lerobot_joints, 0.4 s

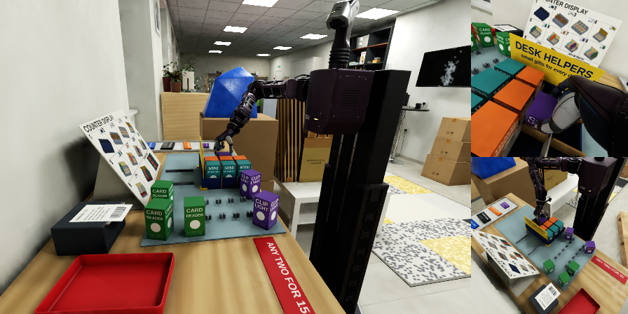R joints 90 68 -120 128 29 -38 100, 431 -158 94, -1 41 -91, 100 -1 -1, 31, tips 13 9 104, 13 67 105, 5 38 53, -9 36 47, -18 35 43. Torso joints 750. Base. Camera 583 772 386, -21 -93 -30, -98 21 4
{"j1.pos": 89.7, "j2.pos": 68.0, "j3.pos": -120.1, "j4.pos": 128.2, "j5.pos": 28.8, "j6.pos": -37.7, "j7.pos": 100.2, "grip.pos": 39, "thumb_x.pos": 12.9, "thumb_y.pos": 8.6, "thumb_z.pos": 104.5, "index_x.pos": 12.7, "index_y.pos": 67.2, "index_z.pos": 105.0, "middle_x.pos": 5.3, "middle_y.pos": 38.1, "middle_z.pos": 52.7, "ring_x.pos": -8.5, "ring_y.pos": 35.6, "ring_z.pos": 47.0, "little_x.pos": -18.4, "little_y.pos": 35.3, "little_z.pos": 42.9, "t1.pos": 750.1, "forward.pos": 0.0, "left.pos": 0.0, "turn_left.pos": 0.0}

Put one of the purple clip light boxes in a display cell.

{"j1.pos": 89.6, "j2.pos": 67.9, "j3.pos": -120.1, "j4.pos": 128.2, "j5.pos": 28.8, "j6.pos": -37.7, "j7.pos": 100.3, "grip.pos": 46, "thumb_x.pos": 12.8, "thumb_y.pos": 5.3, "thumb_z.pos": 104.6, "index_x.pos": 12.4, "index_y.pos": 71.3, "index_z.pos": 105.3, "middle_x.pos": 5.3, "middle_y.pos": 38.1, "middle_z.pos": 52.6, "ring_x.pos": -8.6, "ring_y.pos": 35.7, "ring_z.pos": 46.7, "little_x.pos": -18.0, "little_y.pos": 35.4, "little_z.pos": 43.0, "t1.pos": 750.1, "forward.pos": -0.1, "left.pos": 0.2, "turn_left.pos": 0.0}
